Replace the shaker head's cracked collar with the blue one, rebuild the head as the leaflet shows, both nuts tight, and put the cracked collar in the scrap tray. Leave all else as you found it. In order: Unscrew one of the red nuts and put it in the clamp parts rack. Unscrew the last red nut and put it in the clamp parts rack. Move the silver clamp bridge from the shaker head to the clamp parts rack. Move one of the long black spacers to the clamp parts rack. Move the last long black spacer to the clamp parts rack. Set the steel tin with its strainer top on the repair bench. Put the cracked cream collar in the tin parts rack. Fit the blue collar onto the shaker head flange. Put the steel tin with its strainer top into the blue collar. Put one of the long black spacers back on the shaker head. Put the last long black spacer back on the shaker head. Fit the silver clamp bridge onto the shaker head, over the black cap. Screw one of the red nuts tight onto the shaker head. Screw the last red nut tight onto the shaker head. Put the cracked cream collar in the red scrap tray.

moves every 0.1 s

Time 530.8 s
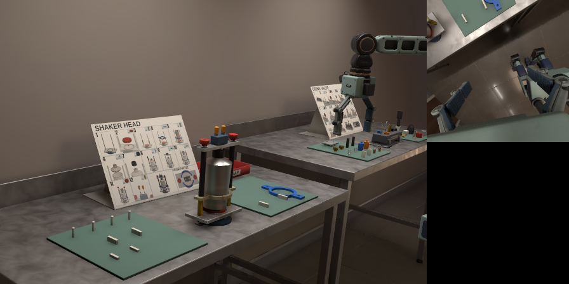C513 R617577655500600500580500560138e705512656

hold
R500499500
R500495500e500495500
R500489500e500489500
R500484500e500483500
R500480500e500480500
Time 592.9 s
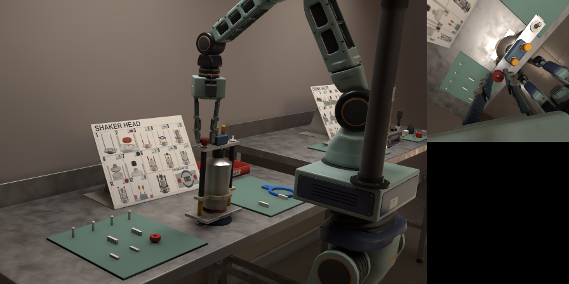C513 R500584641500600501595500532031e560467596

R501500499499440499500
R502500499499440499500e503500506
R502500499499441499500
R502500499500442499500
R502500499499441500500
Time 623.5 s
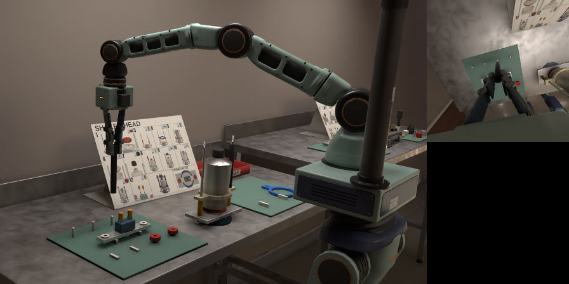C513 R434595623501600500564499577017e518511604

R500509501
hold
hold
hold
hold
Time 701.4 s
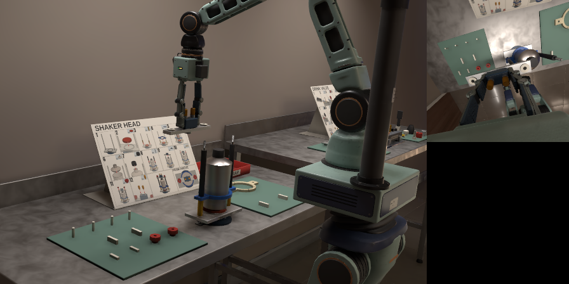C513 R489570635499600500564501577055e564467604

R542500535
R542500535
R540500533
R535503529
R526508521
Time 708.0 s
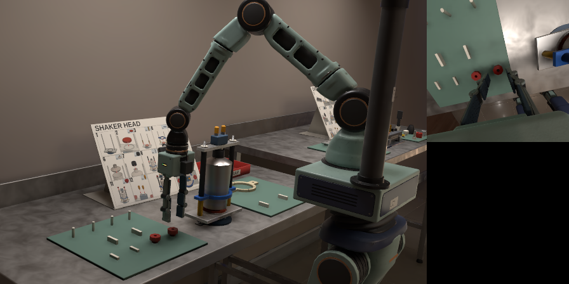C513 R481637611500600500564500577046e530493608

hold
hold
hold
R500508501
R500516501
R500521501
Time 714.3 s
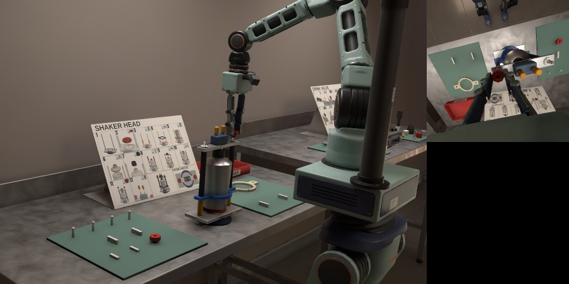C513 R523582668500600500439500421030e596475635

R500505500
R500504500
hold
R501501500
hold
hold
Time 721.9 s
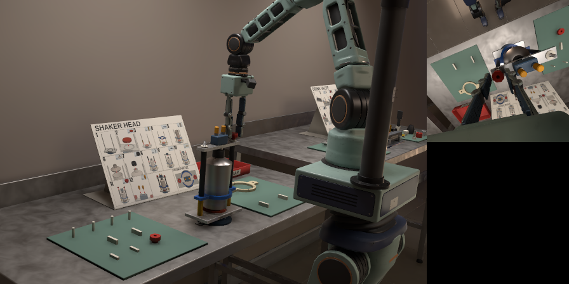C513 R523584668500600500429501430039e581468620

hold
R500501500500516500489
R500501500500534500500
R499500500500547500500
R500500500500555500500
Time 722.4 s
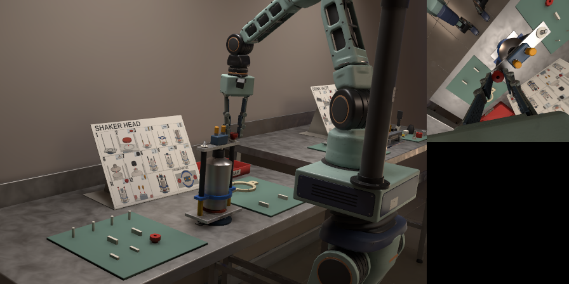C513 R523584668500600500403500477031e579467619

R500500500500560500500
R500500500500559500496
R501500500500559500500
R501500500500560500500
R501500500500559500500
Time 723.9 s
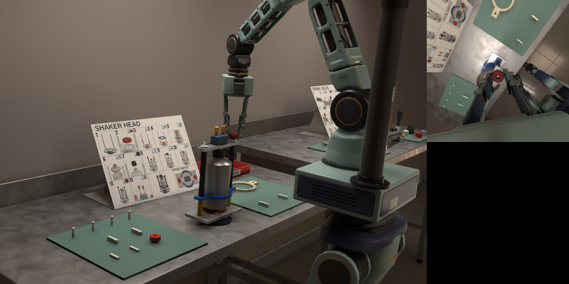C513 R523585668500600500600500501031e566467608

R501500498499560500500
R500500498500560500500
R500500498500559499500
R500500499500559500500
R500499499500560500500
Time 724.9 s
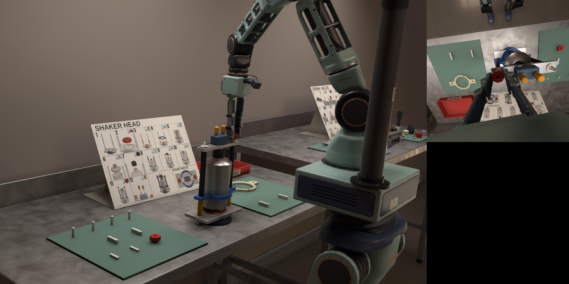C513 R523585668500600500447500415031e556469600

R500500500500556500500e481508488
R500499500500535500500
R500499500500512500500
hold
R500499500500500500500
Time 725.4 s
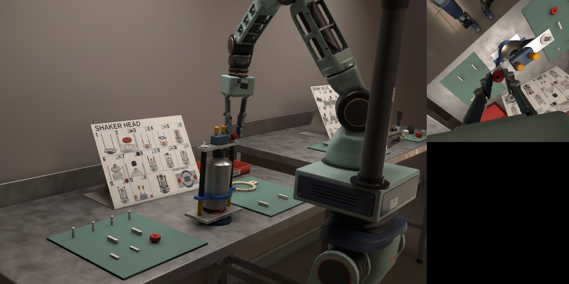C513 R523585668500600500411500454031e551472597

R500499500500497500510
R500499500500484500507
R500500500500468500500
R501500500500454500500
R500500500500445500500
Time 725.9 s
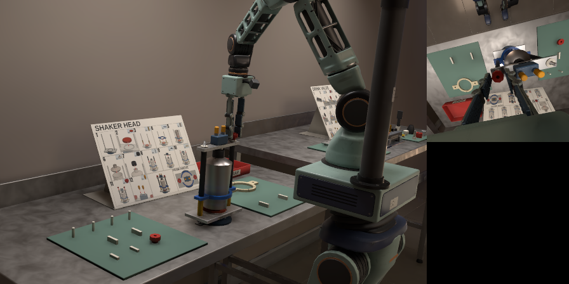C513 R523585668500600500448500415038e554470599

R500500500500442500500
R500500500500440500500
R500500500500442500500
R500500500500441500500
R500500500500441500500
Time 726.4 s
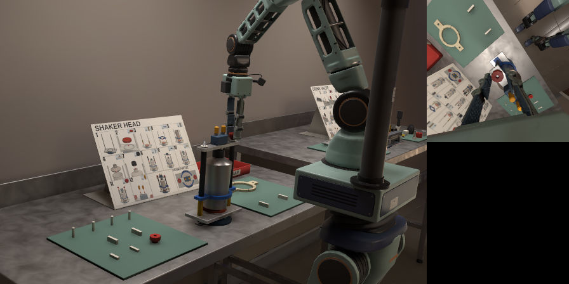C513 R523585668500600500554500416038e560468603

R500500500500442500500
R500500500499440500500
R500500500499440500500
R500500500500440500500
R500500500500440500500
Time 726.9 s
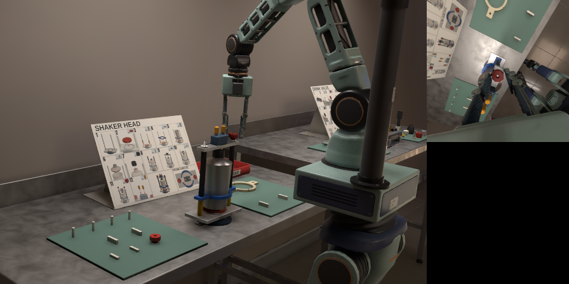C513 R523585668500600500600500501038e566467607

R500500500500441500500
R500500500499440500500
R500500500499440500500
R500500500500441500500
R500500500500440500500
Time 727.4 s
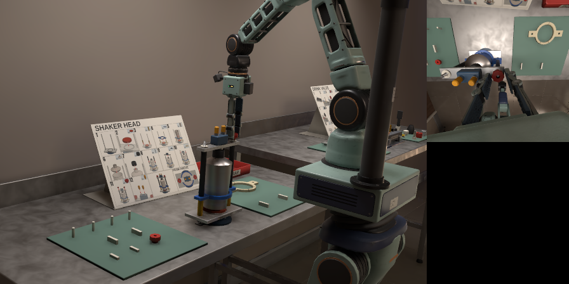C513 R523585668500600500532500595038e570467611

R500500500500440500500
R500500501500440500500
R500500500500440500500
R500500500499440500500
R501500500499441500500
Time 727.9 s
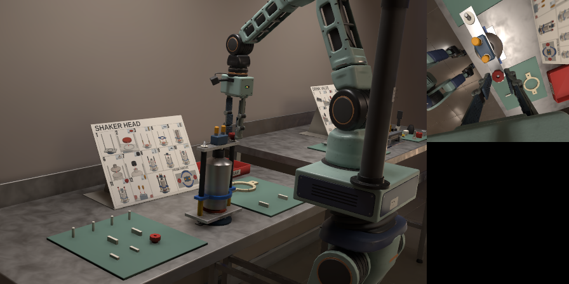C513 R523585668500600500428500569038e574467615

R500500500500441500500
R500500500500441500500
R500500500500440500500
R500500500500442501500e506501504
R500500499500445501500
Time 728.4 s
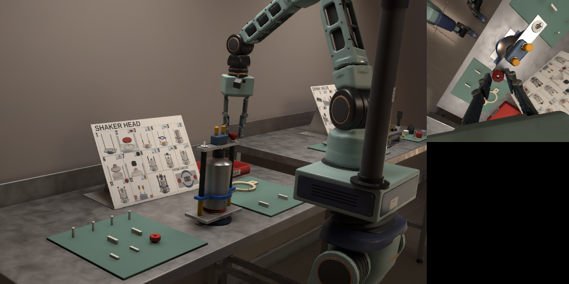C513 R523585668500600500406500466038e578467618

R500500499500448500500
R500500501500464500500e508502509
R500500501500483500500
hold
hold
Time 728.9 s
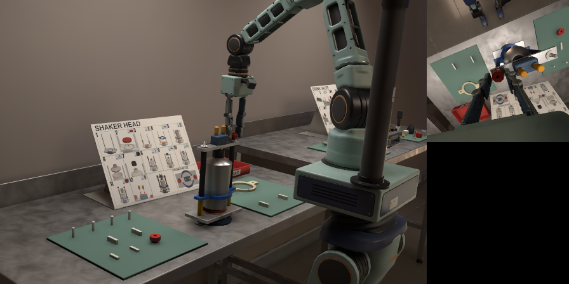C513 R523585668500600500429500430038e581468620

R500500500500503500489
R500500500500516500500
R500500500500532500500
R500500500500546500500
R500500500500555500500
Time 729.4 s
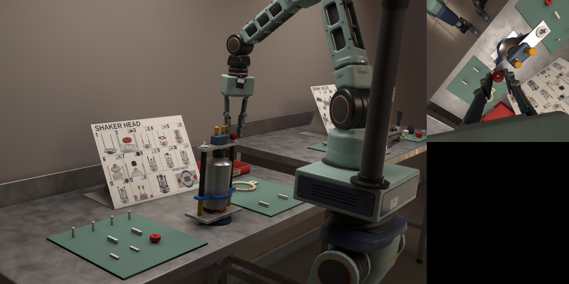C513 R523585668500600500403500477031e579467619

R500500500500559500500
R500500500500559500500
R501500500500559500500
R501500500500559500500
R501500500500561500500
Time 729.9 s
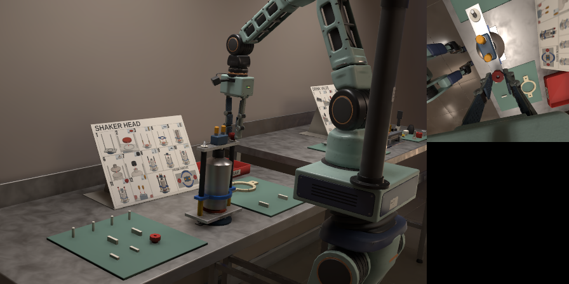C513 R523585668500600500429500570031e575467615

R501500500500559500500
R501500500500559500500
R501500500500560499500
R501500499500560499500
R501500499500560500500
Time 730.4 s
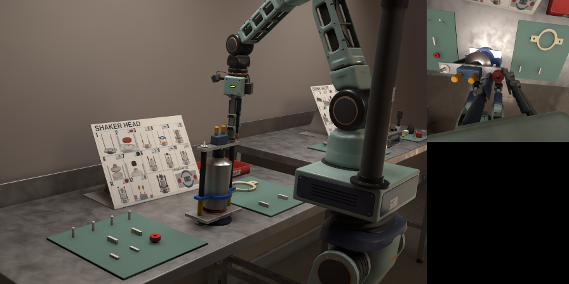C513 R523585668500600500542500591031e570467612

R501500499500560500500
R501500499500560500500
R501500499500559500500
R501500499500560500500
R501500499499559500500
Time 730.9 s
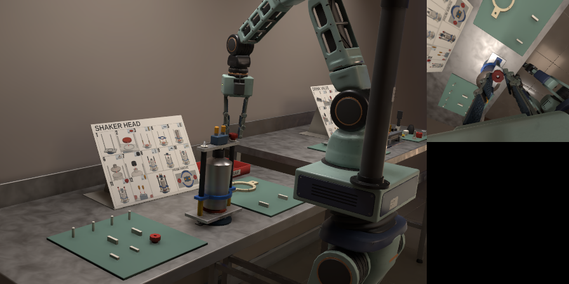C513 R523585668500600500600500501031e566467608

R501500499499560500500
R500500499500560500500
R500500499500560499500
R500500499500560500500
R500500499500560500500
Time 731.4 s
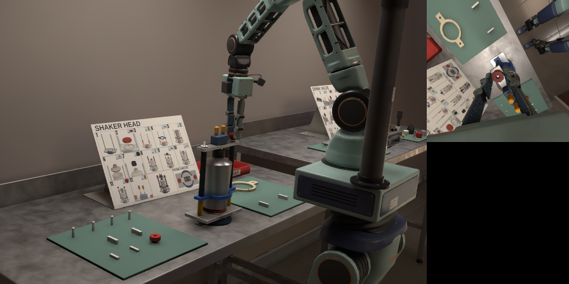C513 R523585668500600500544500410031e562468605

R500500499500559500500
R500500499500560500500
R500500499500559500500
R500500500500559499500
R500500500500561499500
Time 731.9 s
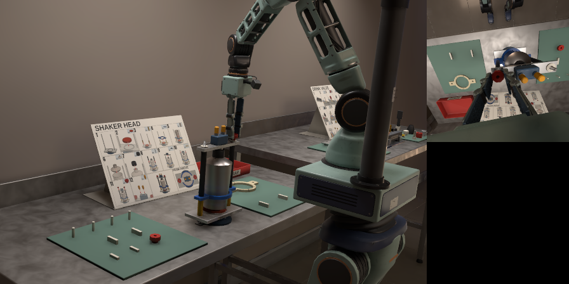C513 R523585668500600500447500415031e556470600

R500500500500556500500e479509487
R500500500500534500500
hold
R500500500500502500500
hold
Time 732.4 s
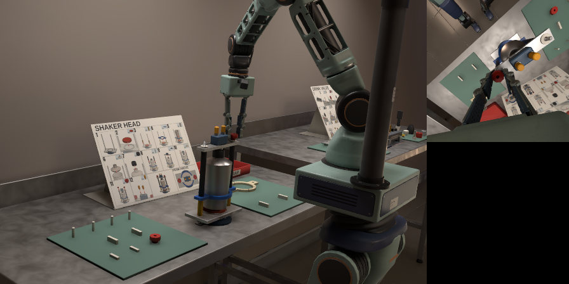C513 R523585668500600500411500454031e550472597

R500500500500497500510
R500500500500484500507
R500500500500468500500
R500500500500454500500
R500500500500444500500
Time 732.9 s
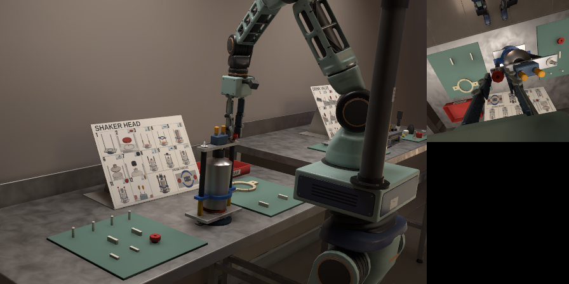C513 R523585668500600500447500415038e553471599

R500500500500440500500
R500499500500440500500
R500499500500442500500
R500500500500441501500
R500500500500441501500
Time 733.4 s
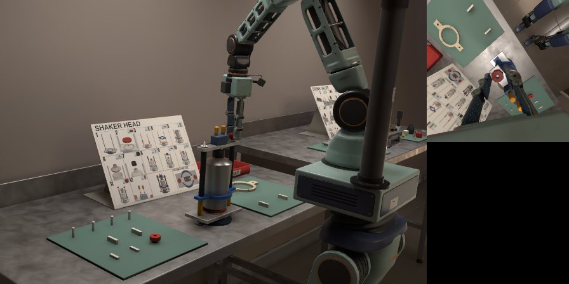C513 R523585668500600500555500416038e560468603

R500500500500441500500
R500500500500442500500
R500500500500441500500
R501500500499440500500
R500500500500439500500
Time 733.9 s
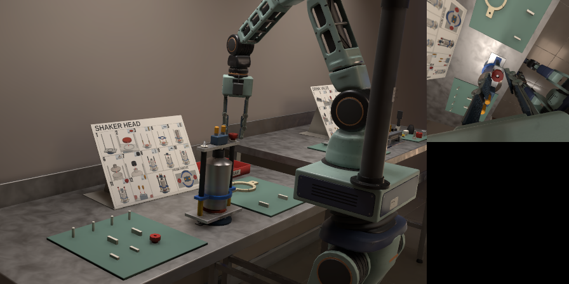C513 R523585668500600500599500512038e565467607

R500500500500440500500
R500500500500440500500
R500500500500441500500
R500500500500441500500
R500500500500440500500
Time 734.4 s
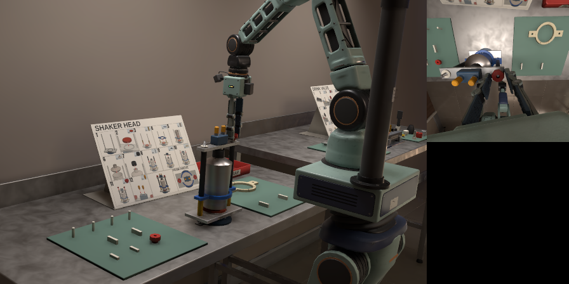C513 R523585668500600500531500595038e570467611

R500500500500440500500
R500500500500441500500
R500500500500441500500
R500500500500441500500
R500500500500440500500
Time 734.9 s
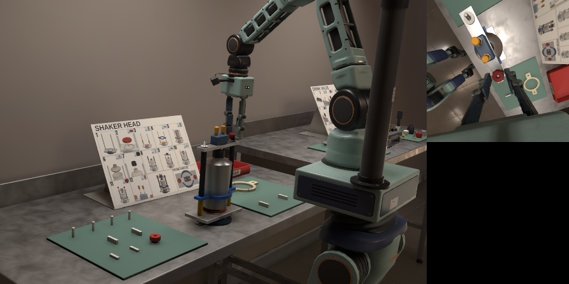C513 R523585668500600500436500577038e574467614

R500500500500441500500
R500500500500441500500
R500500500500440500500
R500500500500442500500
R500500500500444500500e505501505
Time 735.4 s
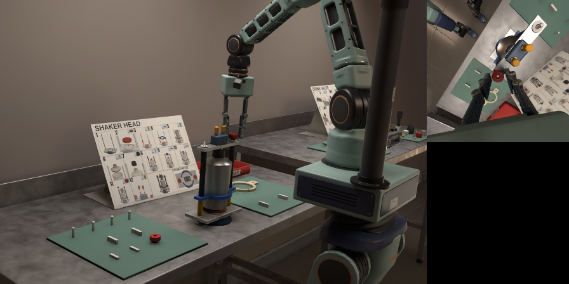C513 R523585668500600500403500477038e578467618

R500500500500448500500
R500500500500463500500e508502507
R501500500500484500500
hold
hold
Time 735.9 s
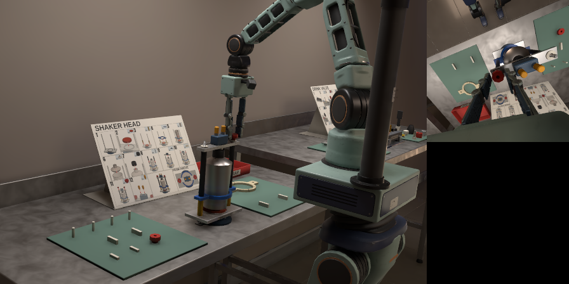C513 R523585668500600500429500430038e581468620

R500500500500503500462
R500501500500516500500
R500500500500532500500
R500500500500546500500
R500500500500556500500
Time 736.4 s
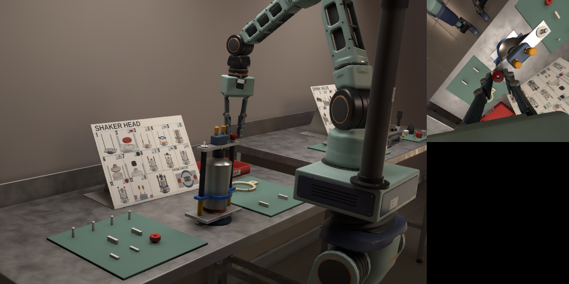C513 R523585668500600500403500477030e579467619

R500500500500558500500
R500500500500559500500
R501500500500559500500
R501500500500560500500
R501500500500559500500
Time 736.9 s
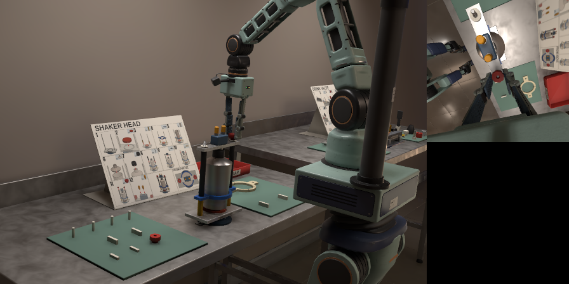C513 R523585668500600500437500578030e575467615

R501500500500560500500
R501500500500560500500
R501500500500560500500
R501500499500560500500
R501500499500560500500
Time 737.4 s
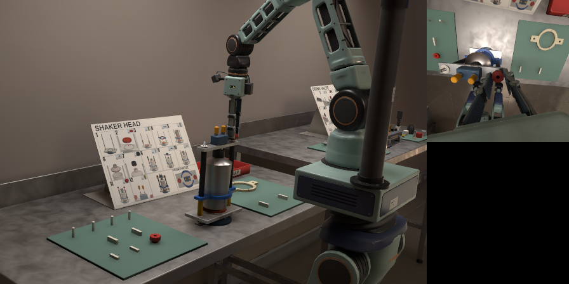C513 R523585668500600500532500595030e570467612

R501500499500559500500
R501500499500559500500
R501500499500560500500
R501500499500560500500
R501500499500560500500
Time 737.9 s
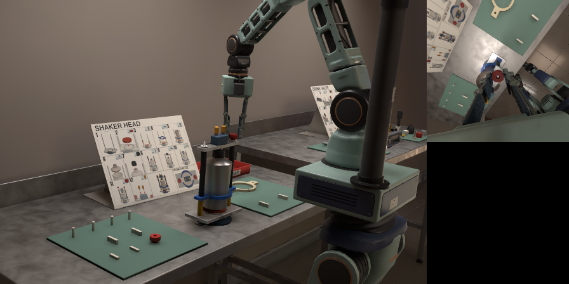C513 R523585668500600500600500501030e566467608

R501500498500559500500
R500500498500560500500
R500500499500559500500
R500500499500559500500
R500499499500559500500
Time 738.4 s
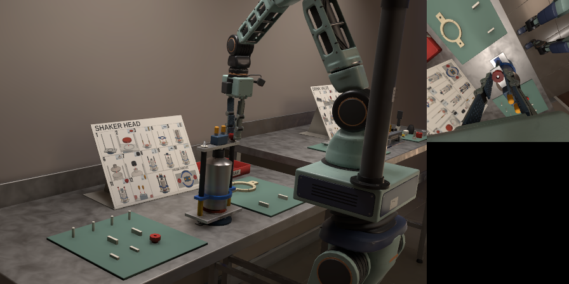C513 R523585668500600500554500416030e562468605

R500499499500560500500
R500499499500560500500
R499499499500559500500
R499499500500559500500
R500499500500558500500
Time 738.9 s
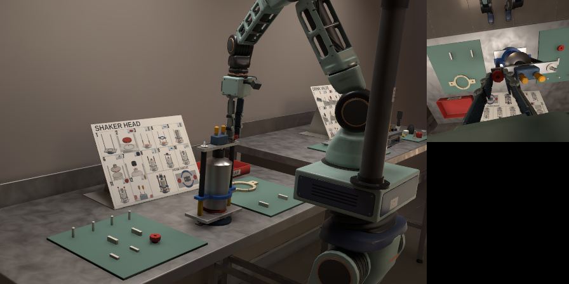C513 R523585668500600500439500421030e556470600

R500499500500555500500e481508488
R500500500500545500500e472514482
R501500500500538499500e455526474
R500500500500491500500e508496505
hold
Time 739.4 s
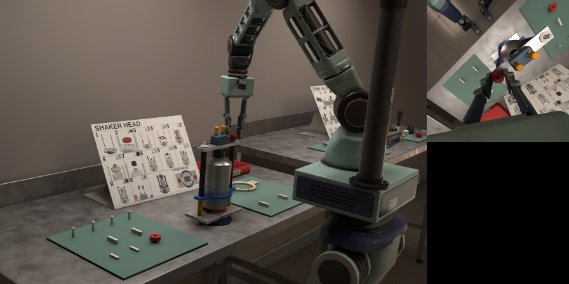C513 R523585667501600499409500459031e546474595

R500499501
hold
hold
R499499501501498500512
hold
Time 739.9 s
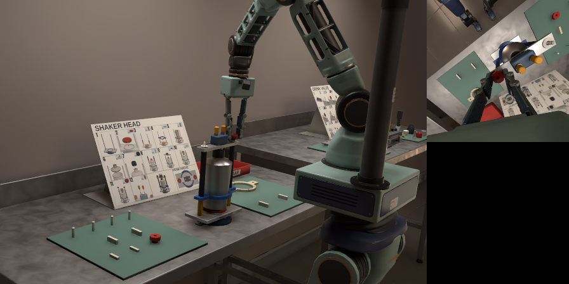C513 R523586668500600499414499449030e551472597

hold
hold
R501497499500500500504
R501489499
R500478500
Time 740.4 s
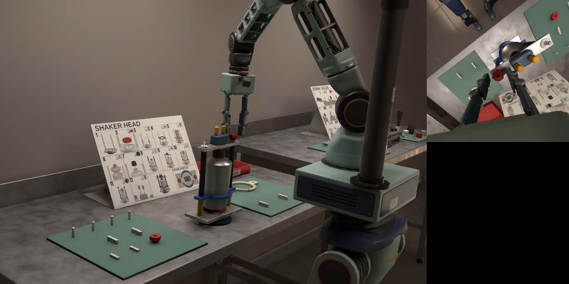C513 R523583668499600500415499448046e552471596

R499466501
R498460498500497500500
R493470490499490500500
R485483481500482499500
R475495470500471499500
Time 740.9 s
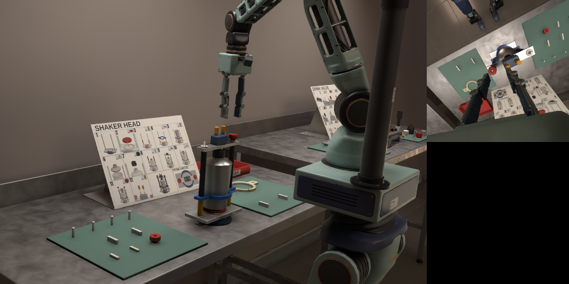C513 R519567662500600500427500432046e560466592

R470501461500463500500
R468503459500460500500
R468504458500460500500
R468504458500460500500
R467504458500459500500
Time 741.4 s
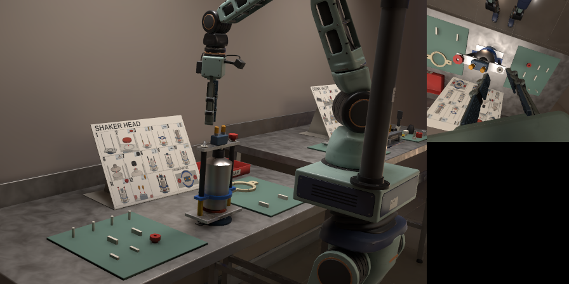C513 R502569639500600501494501400046e563464586

R467504459500459500500
R468507459499458500500
R470513461499455500500
R471520463500452500500
R472527465500449500500
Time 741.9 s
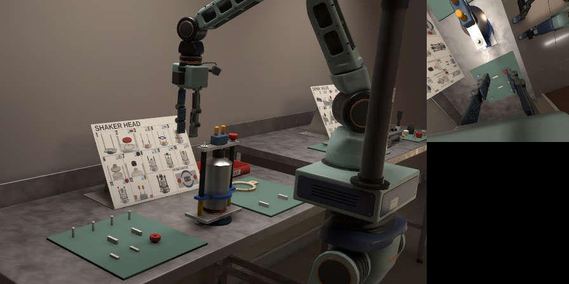C513 R486576617501600501572501431046e558467583

R476533469499448500500
R480539476499449500500
R483543480499449501500
R484547480499447501500
R485547482500449501500
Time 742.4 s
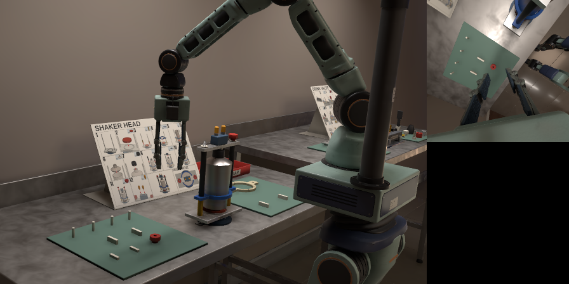C513 R476599603501600501597499522046e544475584

R486547483500451501500
R487547484499456500500
R490550488499465500500
R493551492500476501500
R496548496500487501500
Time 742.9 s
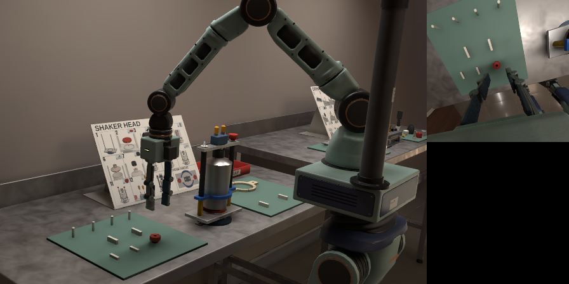C513 R470626596501600501564499577046e529488589

R499540498500495501500
R500528500
R500516501
R500507501
hold
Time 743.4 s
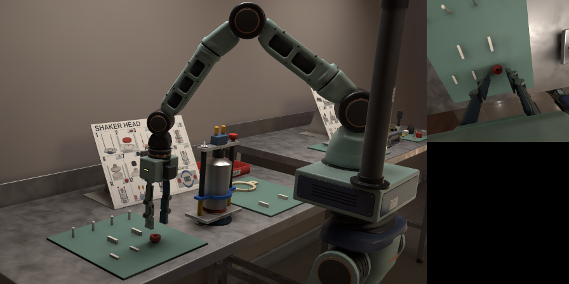C513 R470637596500600500562500578046e523497590

hold
hold
hold
R499507501
R498515502500501500500
R498522502
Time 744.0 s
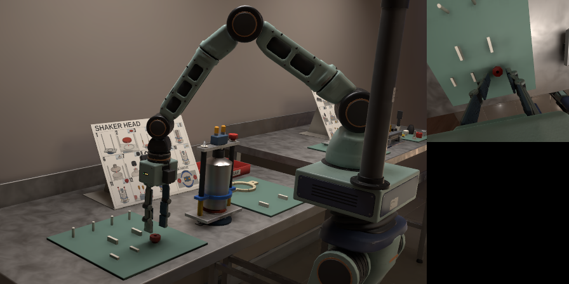C513 R470641597500600500563500578046e522499590

R499524501499501500500
R500518500
R500510500
R500503500
hold
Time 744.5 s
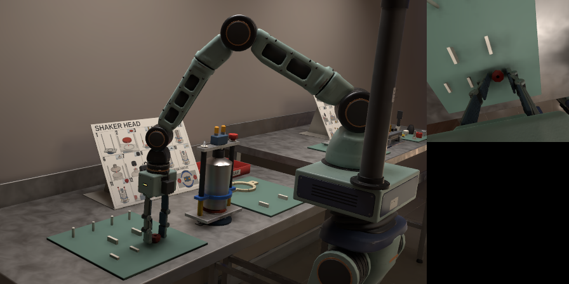C513 R470647597500600500564500577046e518505591

R500500500500500500480
hold
R500501500
hold
hold
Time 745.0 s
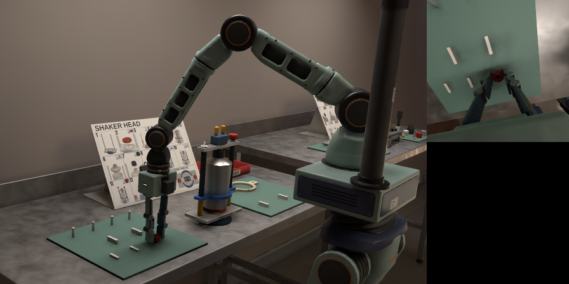C513 R469648597500600500564500577031e518505592

hold
R500501500500500500494
hold
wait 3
R500491500
R500478500
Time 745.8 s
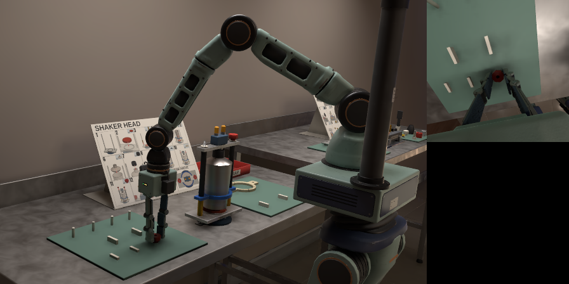C513 R470647597500600499564500577031e519504592

R501461501501496500500
R502451502500490500500
R504445505500479499500
R506446508500468499500
R508448511500456499500
